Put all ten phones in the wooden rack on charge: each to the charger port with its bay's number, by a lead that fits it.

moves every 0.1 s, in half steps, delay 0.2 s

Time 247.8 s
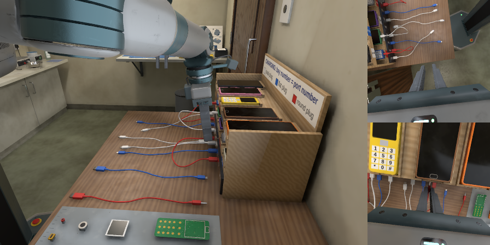C527 R518587390516599499492500400008e470501317 L477557485499598479400500509024e410502549

hold
R498498500
hold
R500496498
R502496498
hold
R502496498
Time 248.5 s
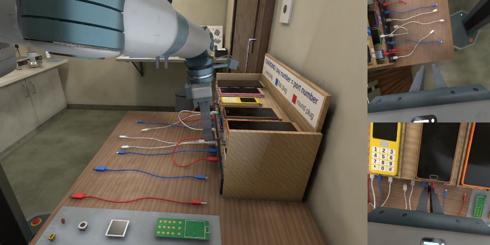C527 R518587390516599499492500400008e470501317 L477557485499598479400500509024e410502549

R502498498
R502498498
R502498498
hold
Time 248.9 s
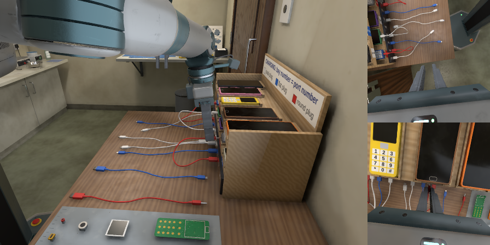C527 R519587390516599499492500400008e470501317 L477557485499598479400500509024e410502549

R502498500
R502498500
R502498500
R502498500
